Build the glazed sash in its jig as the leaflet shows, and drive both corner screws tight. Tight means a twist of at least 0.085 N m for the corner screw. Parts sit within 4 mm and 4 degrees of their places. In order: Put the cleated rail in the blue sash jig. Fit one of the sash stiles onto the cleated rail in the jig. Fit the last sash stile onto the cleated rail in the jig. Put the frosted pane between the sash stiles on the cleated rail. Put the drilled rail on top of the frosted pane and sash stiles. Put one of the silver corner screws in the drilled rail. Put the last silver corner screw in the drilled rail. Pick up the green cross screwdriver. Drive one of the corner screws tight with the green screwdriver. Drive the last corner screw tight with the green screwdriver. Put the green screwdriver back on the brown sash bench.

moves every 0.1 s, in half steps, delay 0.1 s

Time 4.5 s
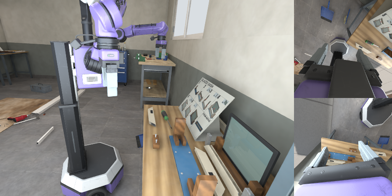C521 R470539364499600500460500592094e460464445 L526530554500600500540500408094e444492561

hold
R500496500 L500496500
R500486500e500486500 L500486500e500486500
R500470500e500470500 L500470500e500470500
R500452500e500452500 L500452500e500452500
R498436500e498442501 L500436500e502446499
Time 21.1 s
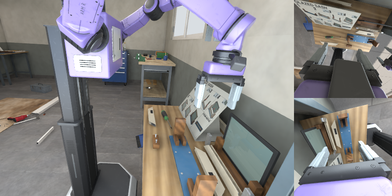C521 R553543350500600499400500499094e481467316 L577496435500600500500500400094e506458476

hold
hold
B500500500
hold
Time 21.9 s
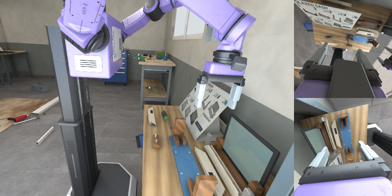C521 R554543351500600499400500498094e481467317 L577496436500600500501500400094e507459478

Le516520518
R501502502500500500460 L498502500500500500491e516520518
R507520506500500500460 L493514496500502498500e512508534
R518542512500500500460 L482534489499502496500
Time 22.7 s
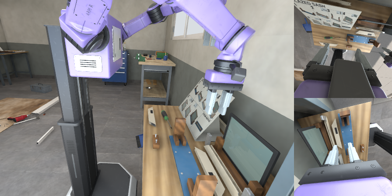C521 R557551353499600499400499499032e487468319 L574503434503600500499500400085e510460489

R560632541 L432616465498512489500e504504550
R562636542 L428620464498512489500e505510538
R564638542 L428620464497512489500e506512526
R563638544 L427618462497512487500e507514514
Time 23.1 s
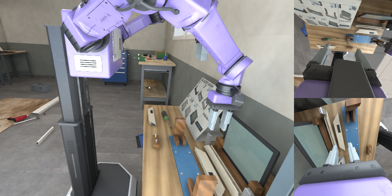C521 R566570359499600499400499499032e500475328 L564519428509600499493500400085e510460497

R563634546 L427616462497512487500e508514502
R561628546 L426618459497512487500e511518490
R556616540 L425620461498512489500e511520480
R550602533 L425622461498514489500e511522470
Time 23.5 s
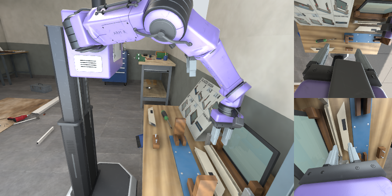C521 R575590365498600499400498499032e512488339 L554537423515599497487499401085e511462498

R538580524 L424618459498514489500e510522459
R527558517 L424614459497512489500e507522452
R516534510 L429600462497510489500e506522450
R507518506500498498500 L437586470498510491500
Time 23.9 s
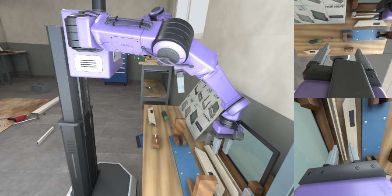C521 R581603369499600499400499499032e517501348 L543555417521598496481500402085e513465493

R503506503 L452566478498508493500
L464550485499506496500
L480530491
hold
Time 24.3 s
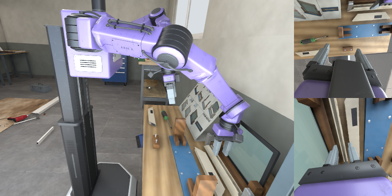C521 R582605370499600499400499498032e517503350 L535566413525597494477500403085e513468487

L494506499
hold
hold
hold
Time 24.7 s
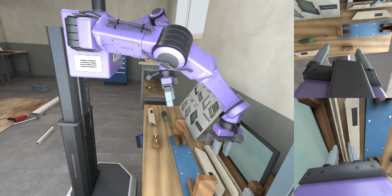C521 R582606370500600499400500498032e517503350 L533568412525597494476500403085e513468485

R500514492
R502530482
R502544476
R502548474
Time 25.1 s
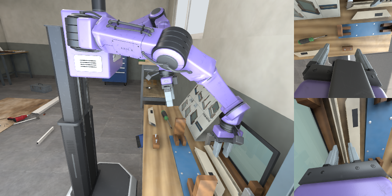C521 R583608369500600499400500498032e517504350 L533568412525597493476500403085e513468485

R502548474
R502548476
R501546478 L500500500
R500540482
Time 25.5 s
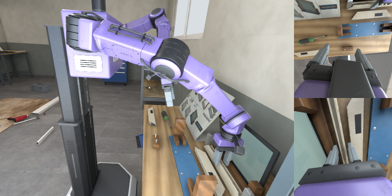C521 R583615365499600499400499498032e517511352 L533568412525597494476500403085e513468485

R501526486
R500514492
hold
hold
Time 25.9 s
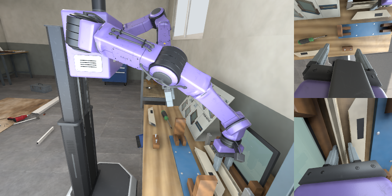C521 R583619363499600500400499498032e516516354 L533568412525597494476500403085e513468485

hold
R500500500500500500468
hold
hold
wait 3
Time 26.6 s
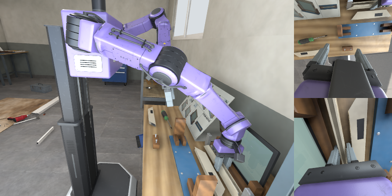C521 R583619363500600500400500498017e516516354 L533568412525597494476500403085e513468485

R500496500
R502480500
R502460500
R504434501
R501420502
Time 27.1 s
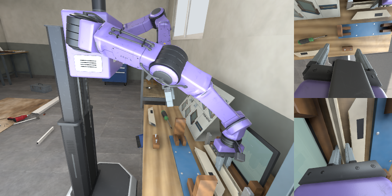C521 R583617363500600499400500498018e516514353 L533569412525597494476500403085e513468485

R500422500e496440464
R498436501
R498458500
hold
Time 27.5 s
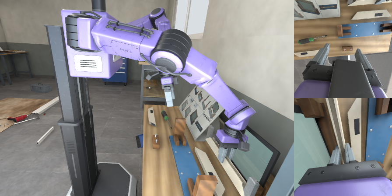C521 R583607363500600499400500498018e516505348 L533568412525597493476500403085e513468485

hold
hold
hold
hold
hold
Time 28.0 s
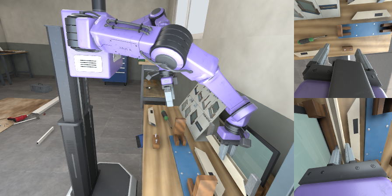C521 R583604363499600499400499498018e516503347 L533568412525597494476500403085e513468485

R485484504
R465468508
R439444514
R415426518
R395412524
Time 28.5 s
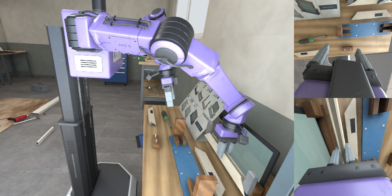C521 R580601363500600499400500498018e515498343 L534569412525597494476500403085e513468485

R383404525e442394432
R381406525e437404437
R388412522e436418443
R402430521e444436458
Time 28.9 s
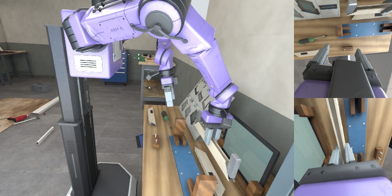C521 R565588367501600499400501498018e507482334 L533569412525597494476500403085e513468485

R419450519
R439484514500502502500
R456512510
R476530506
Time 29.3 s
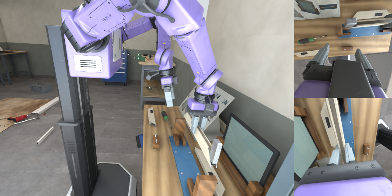C521 R552579370500600499400500498018e500474328 L533568412525597494476500403085e513468485

R489536503
R496526501
R498516500
hold
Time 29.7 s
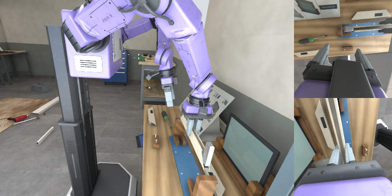C521 R549584370499600499400499499018e501475329 L533568412525597494476500403085e513468485

hold
hold
R502508500
R502516500502500500500
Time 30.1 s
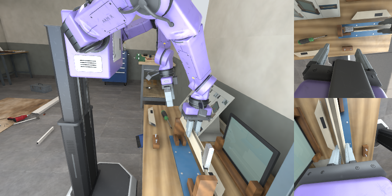C521 R549585370500600499400500499018e501475329 L533568412525597494476500403085e513468485

R501524502
R499524504
R499516504
hold
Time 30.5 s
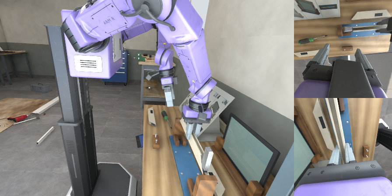C521 R549588370499600500400499499018e502477329 L533568412525597494476500403085e513468485

hold
R500500502
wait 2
R500506498
R500514498
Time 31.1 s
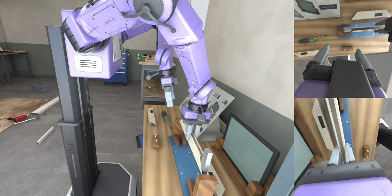C521 R549589371499600500400499499018e503477330 L533568412525597494476500403085e513468485

R501522496
R502530499e510522502
R500540498
R500548500
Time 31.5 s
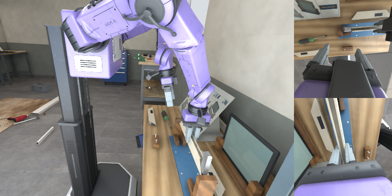C521 R549592370499600500400499499018e504479330 L533568412525597493476500403085e513468485

R499558498
R499560498
R499558496
R501554496
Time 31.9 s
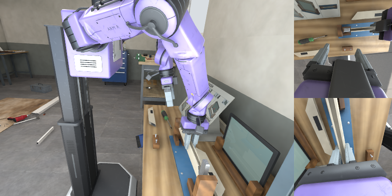C521 R549601370499600500400499499018e507484332 L533568412525597493476500403085e513468485

R499548496
R499544498e512530511
R498540500e512532511
R500540500
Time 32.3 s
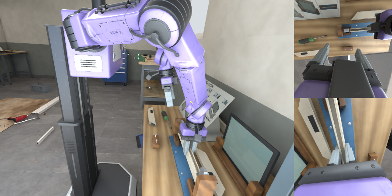C521 R549608370499600500400499498018e509488334 L533568412525597493476500403085e513468485

R500538500
R502534500
R502530500
R501524502
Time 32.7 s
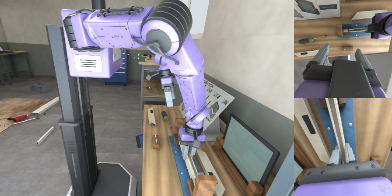C521 R549614370499600500400499498018e510493336 L533568412525597493476500403085e513468485

R500516502
hold
R500504500
R500504500500500500500
hold
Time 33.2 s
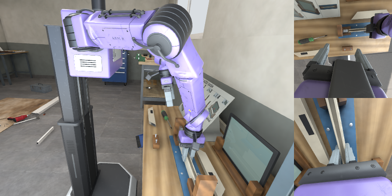C521 R549616370499600500400499498018e511495337 L533568412525597493476500403085e513468485

hold
R500506500500500500527
hold
hold
hold
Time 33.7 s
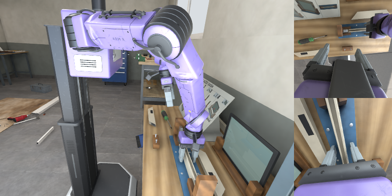C521 R549617370499600500400499498045e511495337 L533569412525597494476500403085e513468485

R500494502 L500496502
R498480501 L503488511500508500500
R498460501 L509474523500516500500
R494438509e484456482 L514454543500528500500e500484574
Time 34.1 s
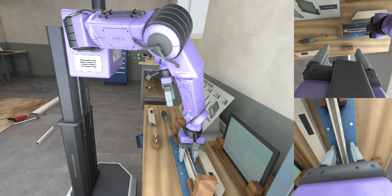C521 R549616370500600500400499498045e511495337 L533568413525597493475500403085e513468485

R487422519 L518436560500538500500e498482602
R472428539 L519422573500546500500e493484622
R457444559 L522416579500550500500e487488631
R437470581 L523412582500552500500e479492631
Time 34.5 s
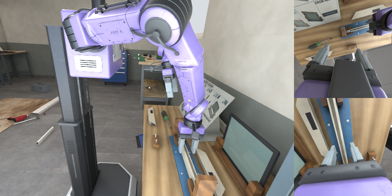C521 R547605373500600500400500498045e509488335 L536559421523597488457500410085e513466498

R423490597500498500500 L523412584500552500500e473498629
R414504607 L523412584500552500500e466502623
R409512614 L519410583500554500500e461506616
R408514618 L518410585500554500500e458510607
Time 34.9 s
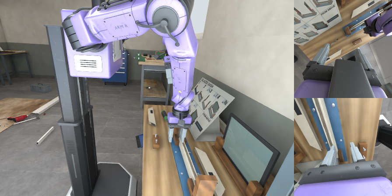C521 R536604387500600500400500498045e512482341 L539546433520596482435499424085e510465517

R407514621500498502519 L517410584500552500500e456514598
R414510627 L516418578502548500500e459514583
R423508630 L514428569502542500500
R438506635e524522613 L512444554502534500500
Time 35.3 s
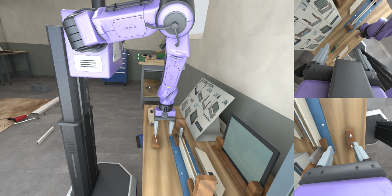C521 R523605405500600499400500497064e517482355 L542533445515596478417500444085e503466533

R452508639e518528611 L509458539500526500500
R466510642e512534612 L506474524
R475512644e506542613
R483512644500498498500e499540607
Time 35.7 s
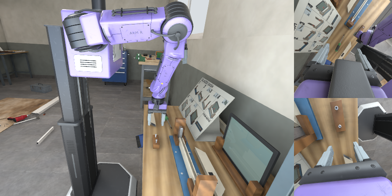C521 R516607425499600499400499497064e521486372 L543526451512596476410500455085e500468539

R486512641e493548605
R487510631
R489508615
R490506590
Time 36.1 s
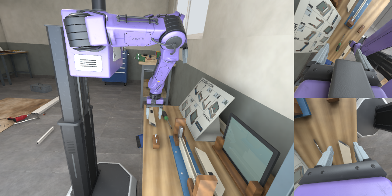C521 R514609446500600498400500496064e520492387 L543526451511596476410500456085e499467539

R492504566502500500500
R494502540
hold
hold
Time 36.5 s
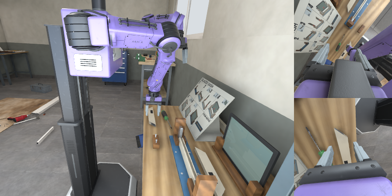C521 R513609456500600499400500496064e518496396 L543526451511596476410500456085e500467539

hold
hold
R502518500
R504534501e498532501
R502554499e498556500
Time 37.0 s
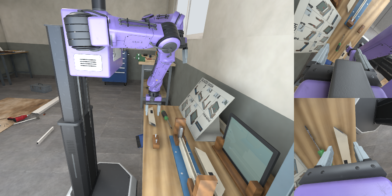C521 R513610456500600499400500496064e518496397 L543526451511596476410500456085e500467539

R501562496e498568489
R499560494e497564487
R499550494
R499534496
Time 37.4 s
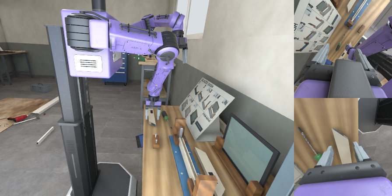C521 R513618456500600499400500496064e518505396 L543526451512596476410500456085e499468539

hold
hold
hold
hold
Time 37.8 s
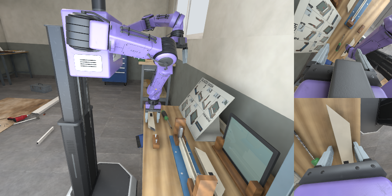C521 R513622456500600499400500496064e517509396 L543526451512596476410500456085e499467539

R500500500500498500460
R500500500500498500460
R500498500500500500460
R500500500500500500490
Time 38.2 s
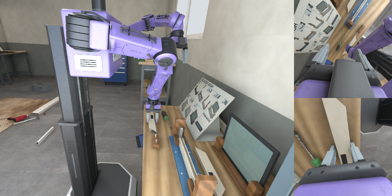C521 R513622456500600499400500495039e517509396 L543526451511596476410500456085e499467539

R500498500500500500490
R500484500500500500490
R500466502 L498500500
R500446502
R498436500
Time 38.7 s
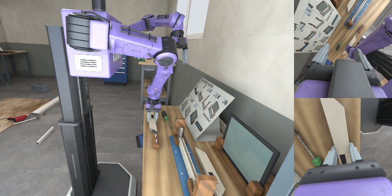C521 R513621456500600499400500496039e517508396 L543526451511596476410500456085e499467539

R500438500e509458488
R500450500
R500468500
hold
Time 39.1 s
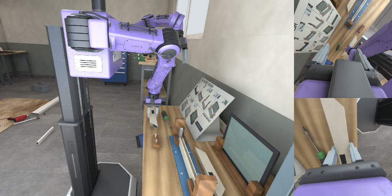C521 R513612456500600499400500496039e519501394 L543526451512596476410500456085e499468539

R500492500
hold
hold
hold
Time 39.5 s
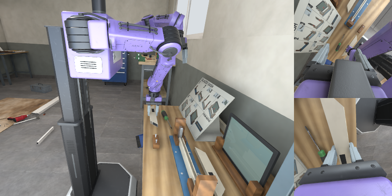C521 R513610456500600499400500496039e519500393 L543526451511596476410500456085e499468539

R500484492 L501500515
R498466481 L500500533
R500438467 L497498561
R501414455e507428446 L495498581
R501396445e502412431 L495498587
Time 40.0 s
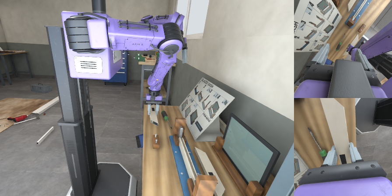C521 R513606454500600499400500496039e520496391 L543526454511596476410500456085e497469542

R503386439e498408417 L496498583
R502382435e490408413 L498500565
R502384435e484414414 L500500549
R500396442e480422423
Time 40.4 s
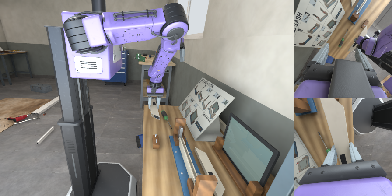C521 R514591446500600500400500496039e520483380 L543526467512596475410500456085e490473551

R499412452e479438435 L500500516502500500500
R498432465e481452452
R500450475e486468466
R499468485e491482479
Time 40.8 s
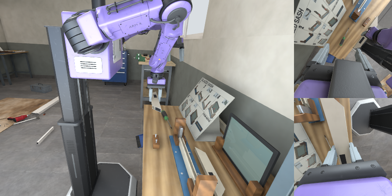C521 R514576438500600500400500496039e517473370 L543526471511596476410500456085e488474553

L500500500
hold
hold
hold
